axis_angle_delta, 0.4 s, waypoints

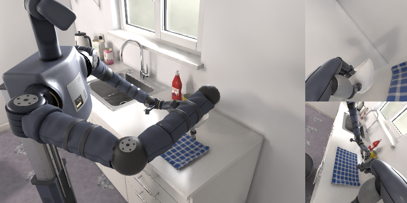R 539 -6 1222, 0 0 -100, -34 94 0, 96, tips 15 -13 123, 21 105 125, 4 106 126, -13 107 122, -28 104 102. L 529 372 1006, 73 -22 -65, -62 19 -76, 0, tips 15 -40 124, 20 -57 125, 4 -52 126, -12 -58 122, -27 -69 109. Camera 498 -744 1789, -11 85 -52, 99 11 -3

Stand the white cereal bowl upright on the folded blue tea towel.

right position: -0.1 0.0 0.0; thumb: -0.1 0.0 0.1; index: 0.0 0.1 0.0; middle: 0.0 -0.1 0.0; little: 0.0 0.0 0.0
left position: -3.2 -2.4 0.2; rotation: -0.03 -0.06 -1.00 9.4; thumb: 0.0 -3.0 -1.6; index: 0.0 1.5 -0.6; middle: 0.0 0.9 -0.5; ring: 0.0 0.2 -0.1; little: -0.1 0.1 0.0
